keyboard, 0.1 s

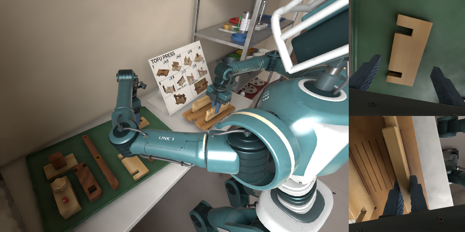R 220 554 710, 0 100 1, 66 0 -75, 11. L -177 562 647, 0 100 0, 64 0 -77, 82. Base. Camera 1448, 2 64 76, 100 -3 0

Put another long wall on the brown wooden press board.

R> x11
